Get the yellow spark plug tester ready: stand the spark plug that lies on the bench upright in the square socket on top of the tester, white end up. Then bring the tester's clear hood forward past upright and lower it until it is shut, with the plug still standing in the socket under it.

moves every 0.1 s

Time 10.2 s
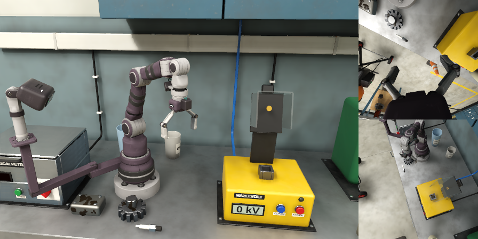C522 R497582427500600500578500562092e466550462

hold
R498503499500501500500
R496509497500502501492
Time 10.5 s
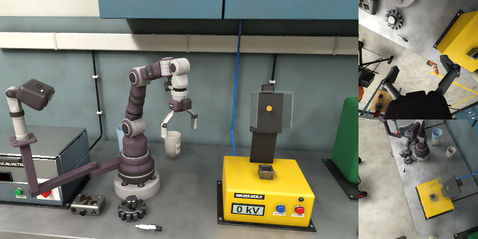C522 R496583427500600500579500562092e466549462

R491518494500507501500
R486528490500514502487
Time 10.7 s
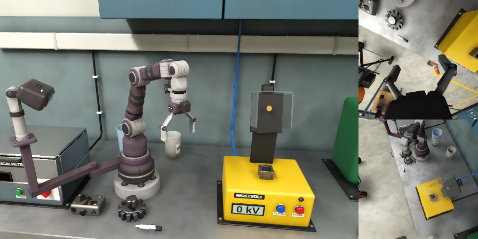C522 R496585427499600500580501560084e466549462

R482534488500520502500
R481537487500523502488
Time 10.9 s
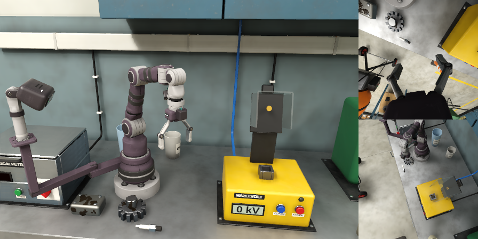C522 R493590425498600500586501552076e465549462

R480537487500524501500
R481537488500525500490
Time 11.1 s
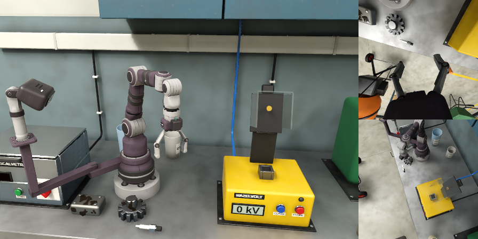C522 R490596423497600501592502540068e464549462

R481535489500525499500
R482534490501526499493
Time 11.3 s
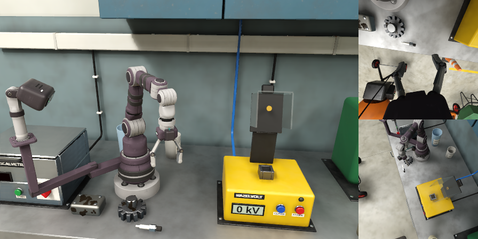C522 R487602421498600501596502527063e463549461

R483531491501525498500
R484530492501526498493
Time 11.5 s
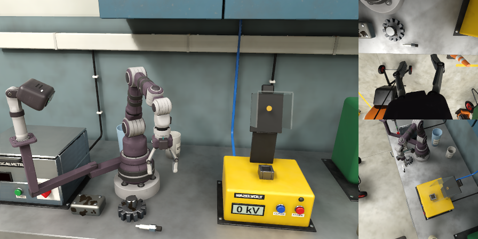C522 R484608419499600502599501512058e463549460

R484528494500525498500
R485526495500525498494
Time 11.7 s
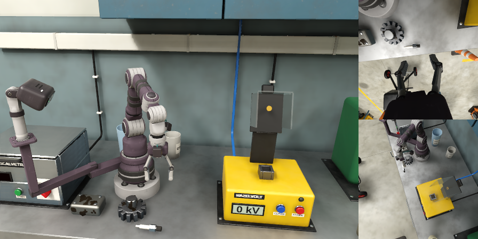C522 R481612418501600502600499498053e463550458

R485524495501525497500
R487523496501525497495
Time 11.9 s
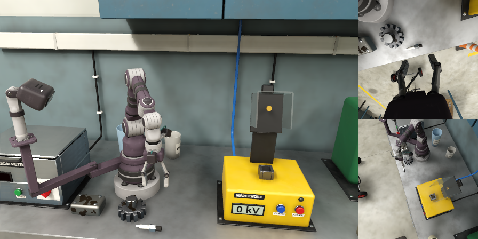C522 R479616417502600502599498484049e463550457

R487521497501525496500
R488520498501525496495
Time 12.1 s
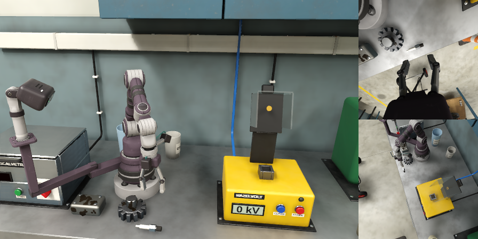C522 R477620417505600503595496470045e462551456

R488519498502525496500
R489518498502525496493
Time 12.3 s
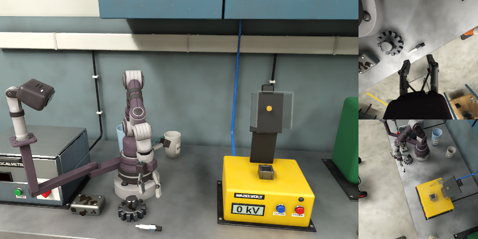C522 R475623416507600503590494457041e462551454

R490516499502525496500
R491515499502525496500
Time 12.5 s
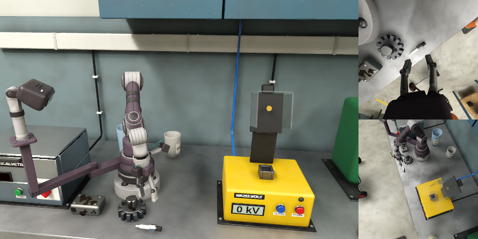C522 R473626416510599503583493445035e461552453

R491514500503525495500
R492514500503525495495
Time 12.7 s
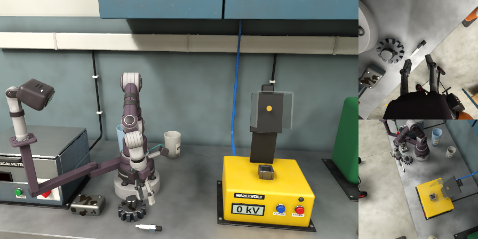C522 R472629416513599503574492434035e460552451

R492513501503525495500
R493512501503525495500
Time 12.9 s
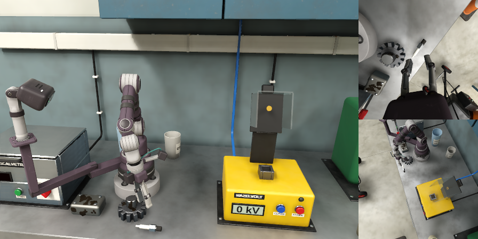C522 R470631416516599502564491424030e459553450

R493511501503524494500
R494511501503524494500
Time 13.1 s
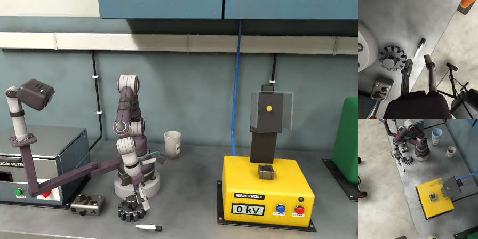C522 R469633416520598502553491416030e458553449

R494510501503524494500
R494510501503524494500
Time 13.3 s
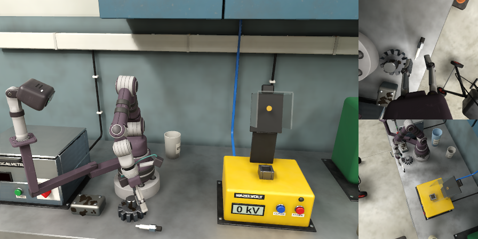C522 R468634416523597500541491409030e457554448

R495509501504524494500
R495509501504524493500
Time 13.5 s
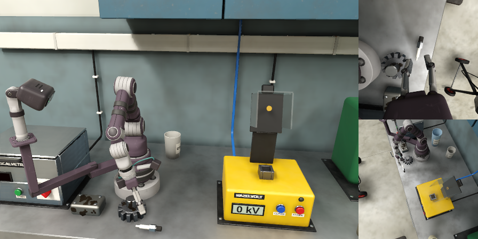C522 R467636416526596499528491404030e456554447

R496508501504524493500
R496509501504524493500
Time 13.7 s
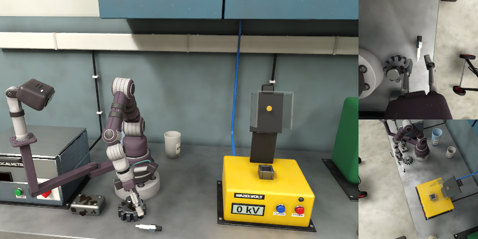C522 R466637417530595497514493401030e455555446

R496510502504524493500
R495513502504523493500
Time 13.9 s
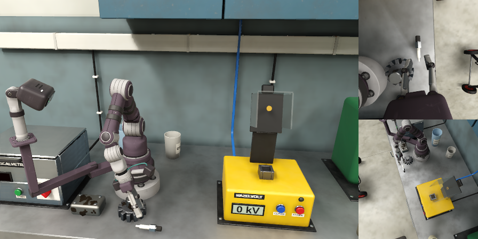C522 R466639417533594495501495400030e454556445

R496513502504518494500
R497512502
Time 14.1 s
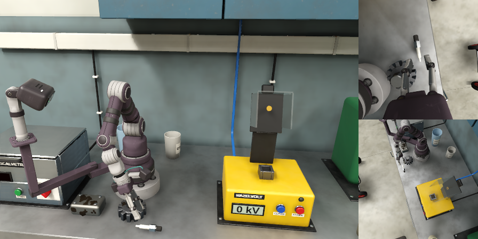C522 R465641417536593493488497401030e452557444

R499508501
hold
